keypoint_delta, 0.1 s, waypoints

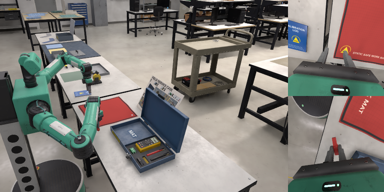R -311 889 1214, 0 100 1, 49 0 87, 15. L -457 822 1659, 0 100 0, 49 0 -87, 50. Base. Camera 942, 1 46 89, 100 -2 0

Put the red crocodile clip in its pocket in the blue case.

R541475469511500499487500499 L499500499501500501502500501 B500500500
